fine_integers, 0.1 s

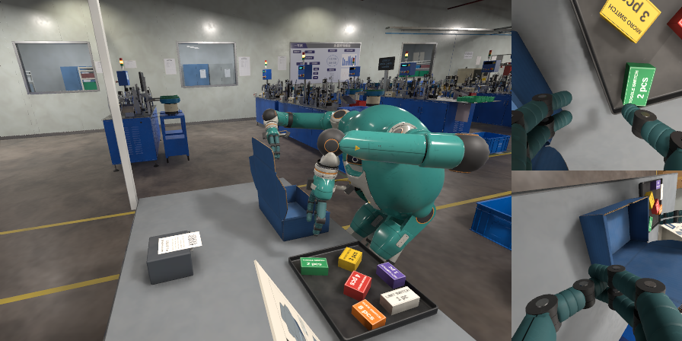R 484 -60 967, 7 74 -67, 6 67 74, 0, tips 0 2 141, 12 0 144, -12 0 144. L 489 431 910, 13 -4 -99, 25 97 -1, 51, tips 0 35 145, 12 -34 146, -12 -34 147. Base. Camera 752 1057 1304, -15 -93 -33, -99 17 -3
48377,-5992,96688,1253,28285,12623,0,0,234,14101,1152,-5,14399,-1152,11,14437,48912,43096,91009,3758,29812,-369,5144,0,3492,14527,1151,-3358,14635,-1151,-3366,14675,0,0,0

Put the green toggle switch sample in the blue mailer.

48378,-5989,96685,1253,28287,12622,0,0,1644,13195,1152,-1302,13689,-1152,-1386,13640,50049,46034,89503,3725,29799,-307,5158,0,3441,14532,1152,-3396,14640,-1151,-3347,14681,4,13,-2
